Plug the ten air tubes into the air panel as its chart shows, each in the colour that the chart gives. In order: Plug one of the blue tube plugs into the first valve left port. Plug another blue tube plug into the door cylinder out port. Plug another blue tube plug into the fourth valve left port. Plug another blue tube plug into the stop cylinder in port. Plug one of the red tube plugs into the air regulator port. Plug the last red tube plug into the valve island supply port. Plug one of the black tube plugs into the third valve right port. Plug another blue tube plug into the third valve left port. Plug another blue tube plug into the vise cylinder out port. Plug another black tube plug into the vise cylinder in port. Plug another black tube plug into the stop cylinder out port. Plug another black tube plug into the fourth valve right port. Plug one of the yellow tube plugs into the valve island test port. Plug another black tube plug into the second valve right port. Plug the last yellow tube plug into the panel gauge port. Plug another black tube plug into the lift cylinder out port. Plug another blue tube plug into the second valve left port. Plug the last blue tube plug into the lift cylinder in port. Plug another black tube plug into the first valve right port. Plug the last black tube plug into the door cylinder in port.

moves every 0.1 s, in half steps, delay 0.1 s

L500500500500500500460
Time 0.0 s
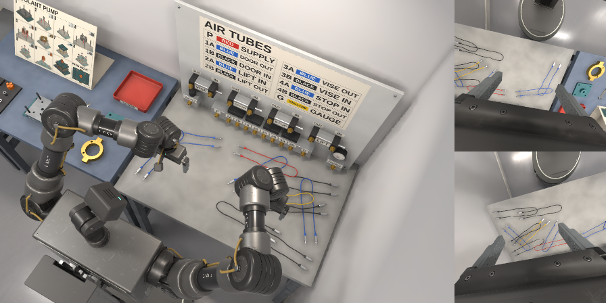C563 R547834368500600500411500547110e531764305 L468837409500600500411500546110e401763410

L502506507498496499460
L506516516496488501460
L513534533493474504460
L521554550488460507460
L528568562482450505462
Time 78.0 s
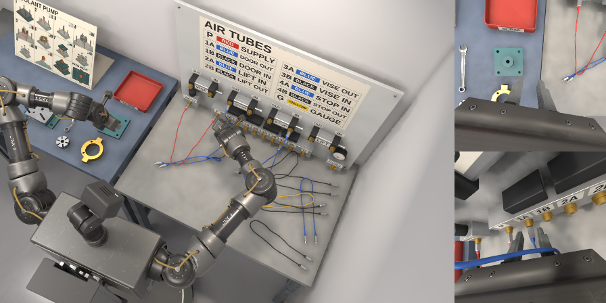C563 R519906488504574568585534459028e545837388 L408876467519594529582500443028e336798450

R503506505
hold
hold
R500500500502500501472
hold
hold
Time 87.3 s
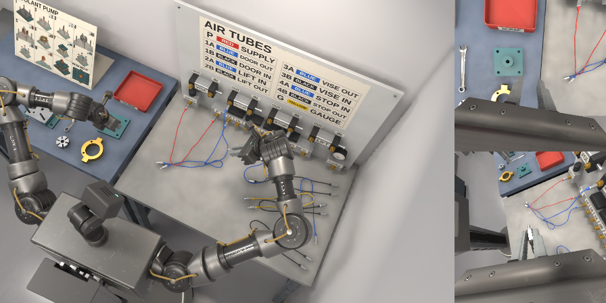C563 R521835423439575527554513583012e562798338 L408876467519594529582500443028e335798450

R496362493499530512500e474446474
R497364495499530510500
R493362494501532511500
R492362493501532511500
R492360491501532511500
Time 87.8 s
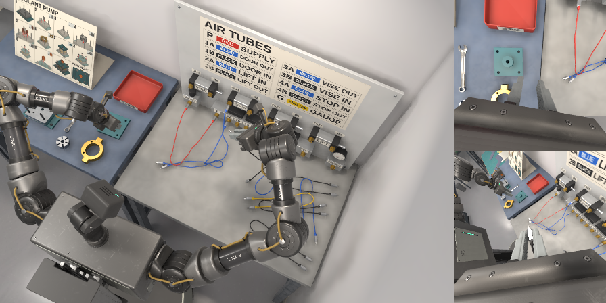C563 R520799421442568544573521565012e553783333 L408876467519594529582500443028e336798450

R492362491501532511500e428424481
R490362491504532509500
R488366490504530507500
R489370495504530509500e400428494
R492390498504526507500e408442500
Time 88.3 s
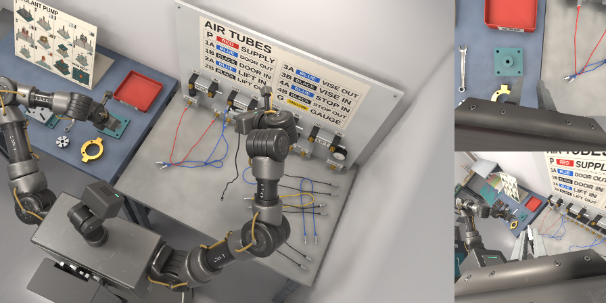C563 R518763418450562560586527543012e530763330 L408876467519594529582500443028e336798450

R498422499503520505500
R501456502501512502500
R503484503
hold
hold
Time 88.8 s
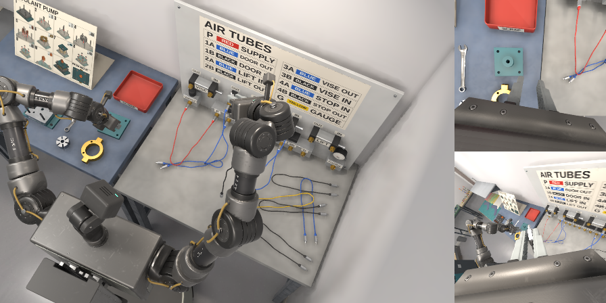C563 R517749418457560567590530532012e520758331 L408876467519594529582500443028e336798450

hold
hold
hold
R498500499
hold
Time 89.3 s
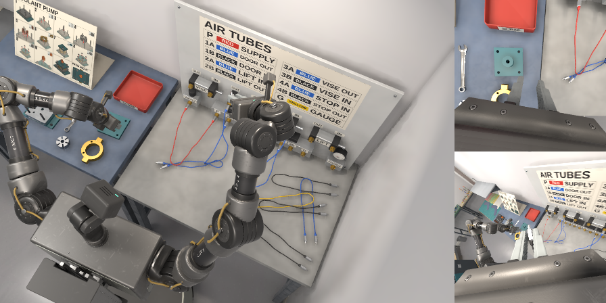C563 R517749418456560567590529532012e520758331 L408876467519594529582500443028e336798450

hold
hold
hold
hold
hold
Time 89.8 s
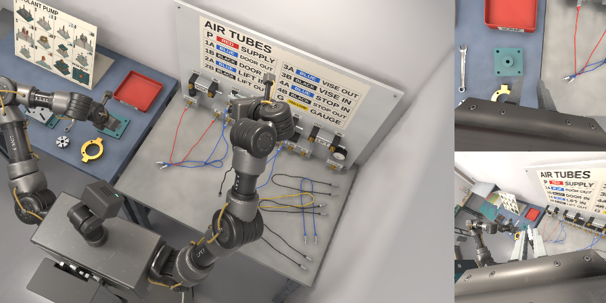C563 R517749418456560567590530532012e520758331 L408876467519594529582500443028e335798450

R491512502502498501500
R482526503500494500500
R471550506499490502500e566534488
R455570510499488502500e593554490
R444590515500484500500e605574506
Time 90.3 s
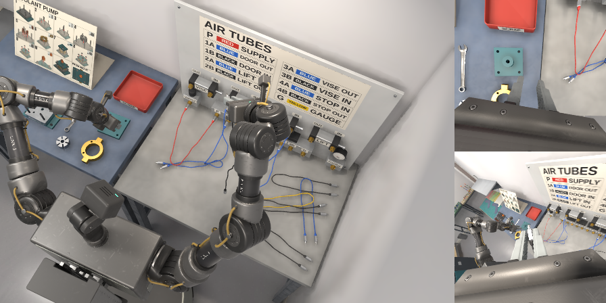C563 R512756420453560565588530536012e533765329 L408876467520594529582500443028e335798450

R435600514500480500500e597580524
R430608513502480501500
R430612513500480500500
R446612513500486500500
R468610518499494498500
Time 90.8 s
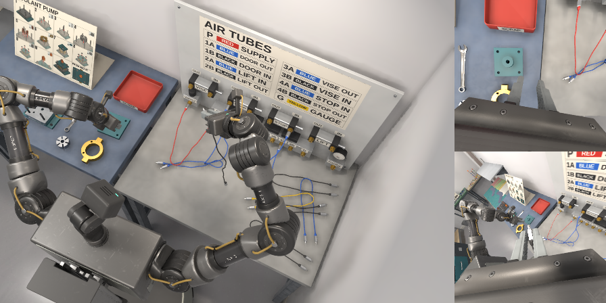C563 R495783424444560557582529550012e553784336 L408876467519594529582500443028e335798450

R503608520497504495500
R531606522496514493500
R555604520496522491500e525534486
R569606520495528488500
R575606520493532488500
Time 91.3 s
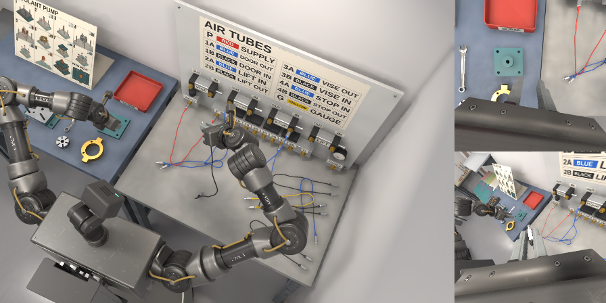C563 R501811429454564561588525541012e561796336 L408876467519594529582500443028e335798450

R577608521493532488500
R577608522493532488500
R577606522491532487500
R579608521491532487500e509524511
R579608521491532489500
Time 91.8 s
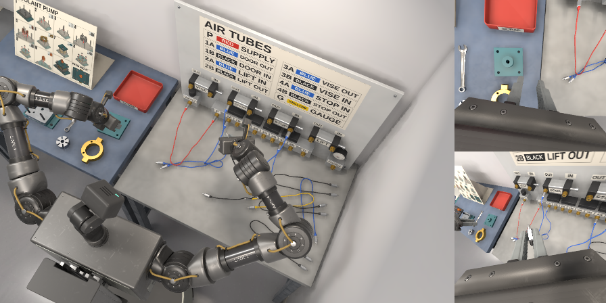C563 R521839435480572566598516512012e565804337 L408876467519594529582500443028e335798450

R577608521490532491500
R575604522490532491500
R576604524490534491500
R576604524488534490500e498526543
R571604529490532493500e494526548
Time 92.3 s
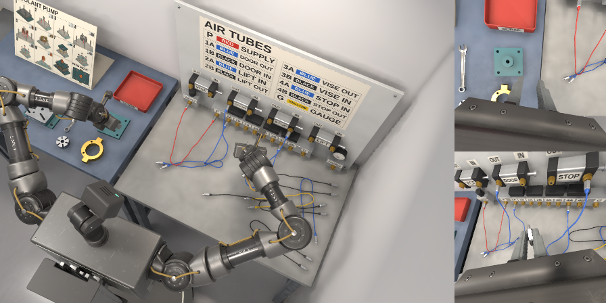C563 R541867440504579561598508482012e566813345 L408876467519594529582500443028e335798450

R567604534490528493500
R559604540491524495500
R553598547493522496500
R543588552495516496500
R534576554496512499500
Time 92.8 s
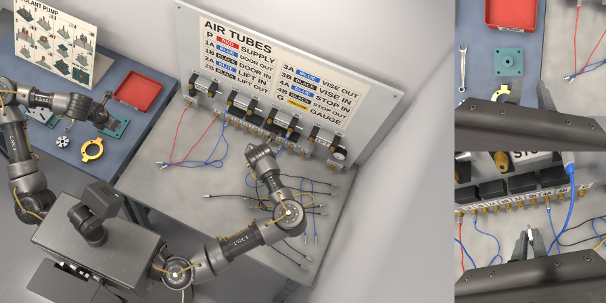C563 R557894450521583551592501460012e564823361 L408876467519594529582500443028e336798450

R527560550
R521544542501504498500
R512526529
R505514518
R502506509
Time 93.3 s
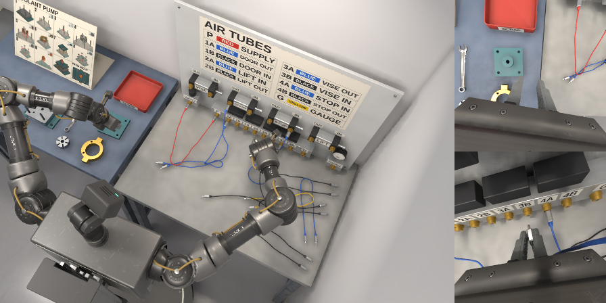C563 R563907460524584549590499456012e560830370 L408876467519594529582500443028e336798450

hold
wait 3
R502498501
hold
hold
hold
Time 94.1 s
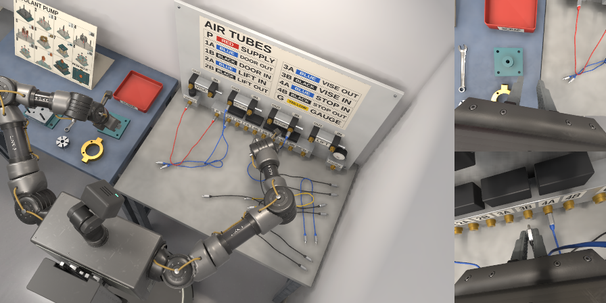C563 R563907461524584549590500456012e560830370 L408876467519594529582500443028e335798450

R503498503
R507498506
R511500512
R512500516
R511500520
R509500519
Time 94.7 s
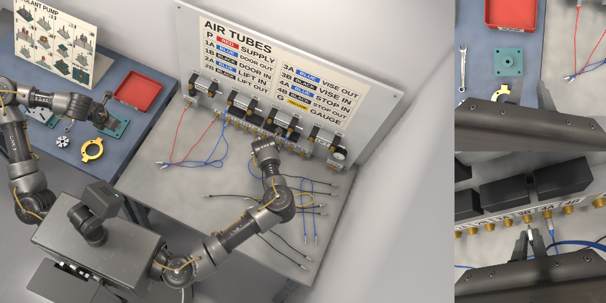C563 R566907464524584549590500456012e558831372 L408876467519594529582500443028e335798450

R509502517
R509502517
hold
R506502508
R502502501
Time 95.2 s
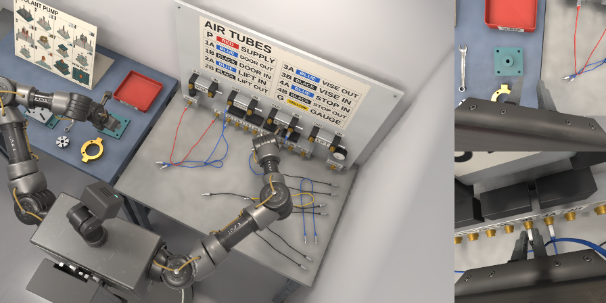C563 R567907466524584548590499456012e557831374 L408876467520594529582500443028e336798450

R499500496
R498500493
hold
R497500495
R498500493
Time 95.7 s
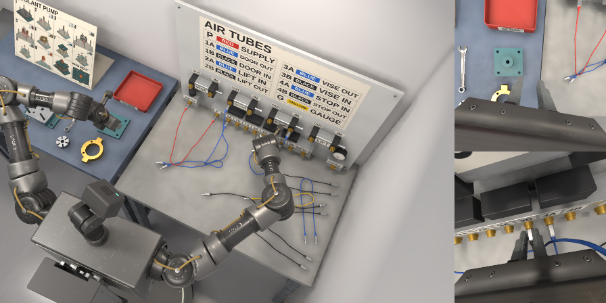C563 R566907466524583549590500456012e558831373 L408876467519594529582500443028e335798450

R498500493499500502516
Re500494500
hold
R498498499
hold
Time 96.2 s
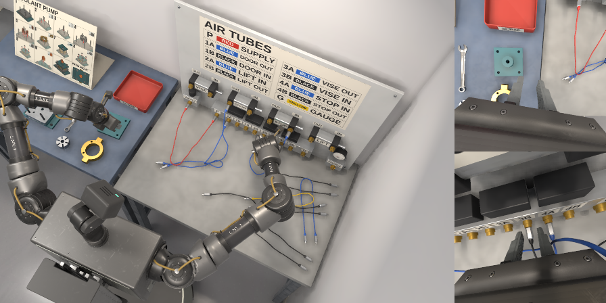C563 R566907465524584549590500456028e558831372 L408876467519594529582500443028e336798450

R497492497
R493482488
R487462473500498500500
R480444463500494500500
R472428454500484500500
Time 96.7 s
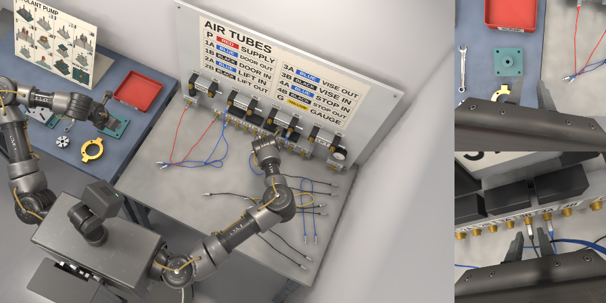C563 R564902461523584550590500457028e560826368 L408876467519594529582500443028e335798450

R463420449500474500500
R454420451500466500500
R445430455500460500500
R432458468500452500500e513478456
R422484481502446501500e508490473
